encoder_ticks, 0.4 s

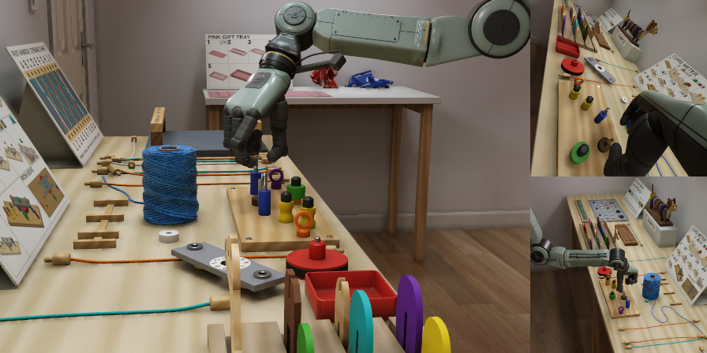R joints 6 14 82 33 -79 -63, 611 67 84, 0 0 -100, 56 83 0, 24, tips 22 26 129, 22 86 131, 8 53 90, -13 48 80. Torso joints 784. Camera 514 1228 318, 7 -97 -21, -100 -8 1
2111,2212,2978,2422,1153,1328,24,22,26,129,22,86,131,8,53,90,-13,48,80,784

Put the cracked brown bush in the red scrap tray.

2111,2215,2956,2424,1170,1318,24,22,26,129,22,86,131,7,53,89,-13,48,81,784
